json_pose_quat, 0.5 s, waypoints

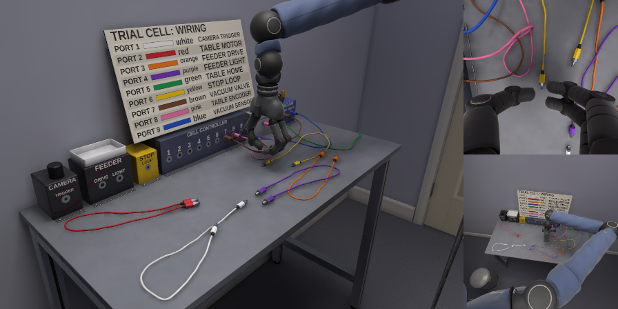R 604 -444 54, 0 -1 -100, -93 36 -1, 17, tips 0 -21 159, 15 19 160, -15 19 160. Camera 329 552 505, 33 -85 -41, -93 -36 0
{"arm": {"position": [0.604, -0.444, 0.054], "rotation": [0.001, 0.566, -0.825, 0.004], "gripper": 0.017, "thumb": [0.000, -0.021, 0.159], "index": [0.015, 0.019, 0.160], "middle": [-0.015, 0.019, 0.160]}}

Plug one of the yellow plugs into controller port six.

{"arm": {"position": [0.595, -0.460, 0.011], "rotation": [0.002, 0.571, -0.821, 0.003], "gripper": 0.016, "middle": [-0.015, 0.018, 0.160]}}
